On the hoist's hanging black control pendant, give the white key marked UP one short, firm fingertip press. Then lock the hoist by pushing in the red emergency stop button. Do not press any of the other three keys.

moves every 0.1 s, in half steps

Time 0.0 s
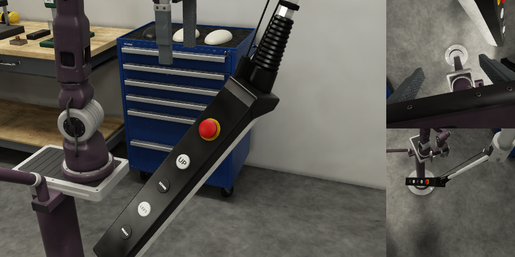C528 R492561440500600500466500406110e439520459

R500500500500500500460
R497504488503502497460
R492510469510502491460
R486516442518504487500
R481518420522506482500
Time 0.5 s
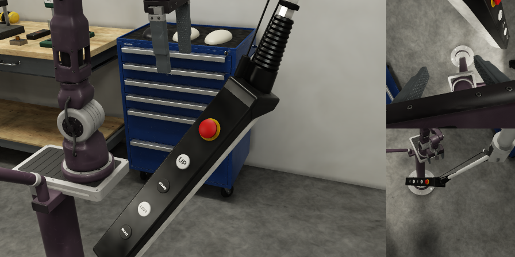C528 R490563432507599509464511407080e437520458

R480522408526510479460
R479522406526510479460
R480526402526508479460
R483528405526508479460
R487532404528508479460
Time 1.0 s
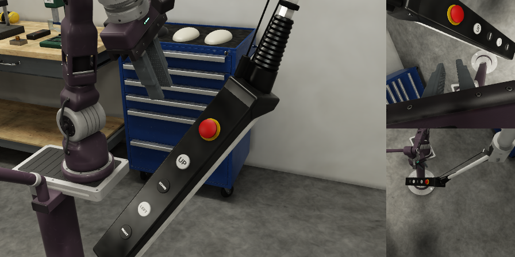C528 R485569409527591532463540416013e447522447

R492536409528510479476
R498542414526510479500
R503548421526508479500e506546389
R512554429526508481500e491548395
R518556438526508481500e487550406
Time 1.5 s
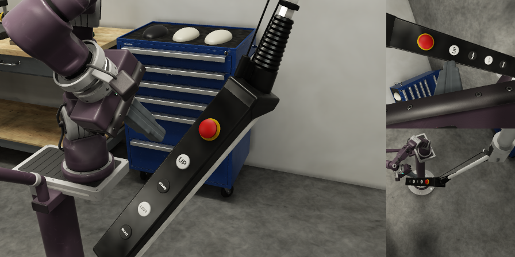C528 R486581389544575550467565432000e453533419

R522552454520508483500e490546426
R521546466515506486500e489534447
R516530482508504492500e490522469
R506514492503502497500
hold
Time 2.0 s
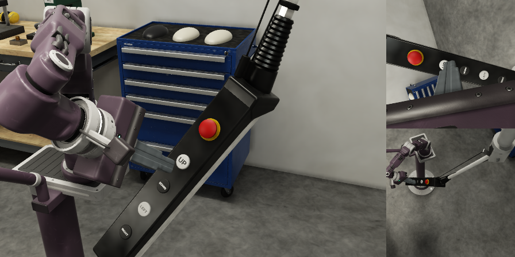C528 R489589383552565555471574440000e450541407

hold
hold
R513510521
R526520541
R530524546
R522522538
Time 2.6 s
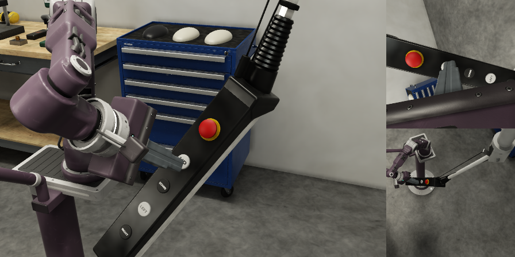C528 R493592389552565555471574440000e452537412

R517520529
R514518523
R507512513
R501504504
R493492489
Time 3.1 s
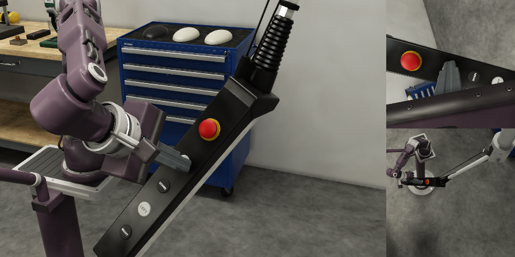C528 R496595393552565555471574440000e453535415

R486480475
R486482477
R493492487
hold
hold
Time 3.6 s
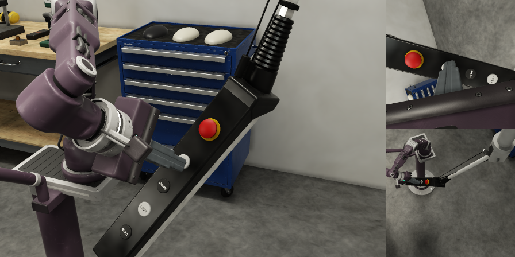C528 R493592389552565555471574440000e452537412

hold
R510478498
R519456495
R535442502
R546440511
R546454522e503494512
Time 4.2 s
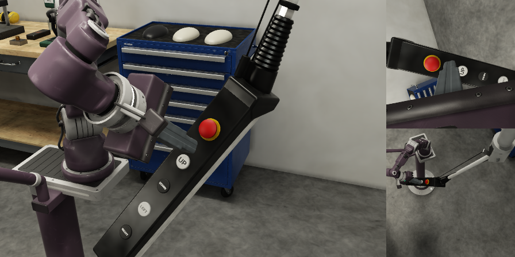C528 R500582390552566555470574439000e454537413

R539474525
R529494526
R518506522
R511512518
R507510513
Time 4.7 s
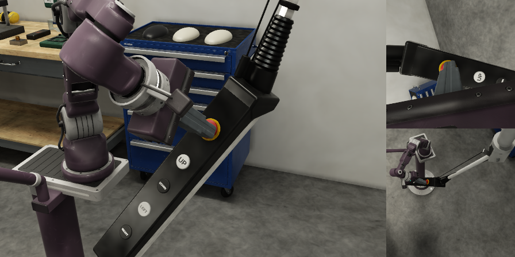C528 R506580395552565555471574440000e454534417

R504508509
R504506507
hold
hold
R496494491
R486482475500500500533
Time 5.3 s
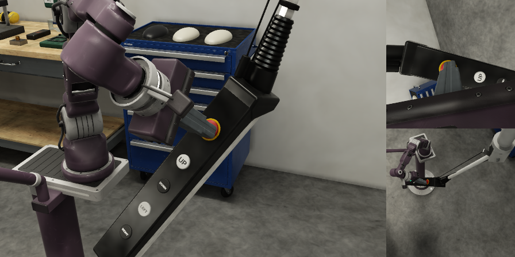C528 R506579394552565555471574440000e454534417

R477470458496504501500
R474466451492508500540
R473464447487512499540
R475466447485512497540
R476468452487512497540
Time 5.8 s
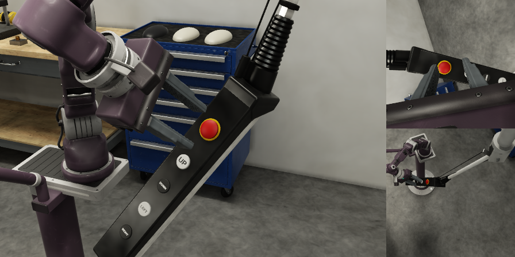C528 R499571382556570545466569436059e451537412

R482474459487512497540
R486482468489510498540
R491488480493506498522
R496494491498504499500
hold
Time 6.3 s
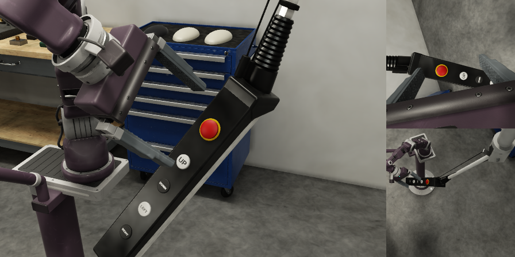C528 R497567377560571537463565434110e449538410

R500500500
hold
hold
hold
hold
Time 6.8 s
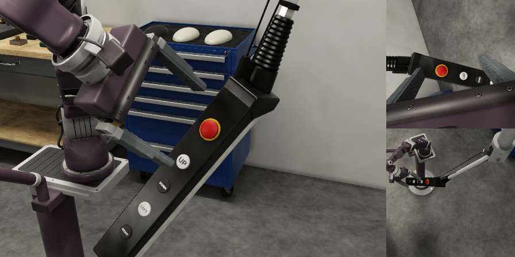C528 R497567376560571537463565434110e449538410

hold
hold
hold
hold
hold
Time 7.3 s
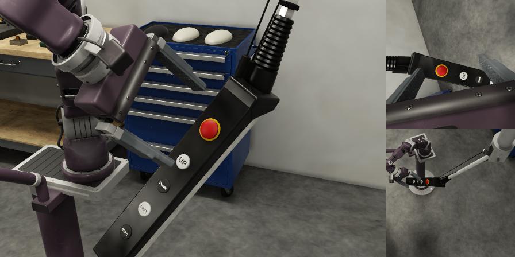C528 R497567376560571537463565434110e449538410

done
